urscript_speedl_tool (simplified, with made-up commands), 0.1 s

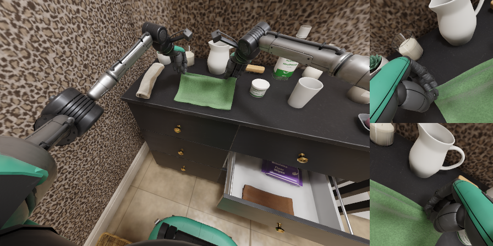R 161 341 525, -19 98 6, 32 0 95, 0, tips 17 51 119, 22 56 125, 4 57 124, -12 53 122, -27 55 109. L -23 343 591, 18 98 -5, -30 0 -95, 0, tips 16 -43 122, 20 -59 125, 5 -58 126, -13 -52 122, -28 -54 109. Base. Head 18 42. Camera 1266, -4 77 64, 100 5 0

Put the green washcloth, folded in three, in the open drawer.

right: speedl(in_tool([0.022, -0.081, -0.104, 0.06, 0.03, 0.02]), a=5)
right: rq_move(255)
right: set_thumb([0.000, 0.000, 0.000])
right: set_index([0.000, 0.000, 0.000])
right: set_middle([0.000, 0.000, 0.000])
right: set_ring([0.000, 0.000, 0.000])
right: set_little([0.000, 0.000, 0.000])
left: speedl(in_tool([0.017, 0.089, -0.107, -0.06, 0.00, -0.07]), a=5)
left: rq_move(255)
left: set_thumb([0.000, 0.000, 0.000])
left: set_index([0.000, 0.000, 0.000])
left: set_middle([0.000, 0.000, 0.000])
left: set_ring([0.000, 0.000, 0.000])
left: set_little([0.000, 0.000, 0.000])
set_base([0.000, 0.000, 0.00])
set_head([0.00, 0.00])
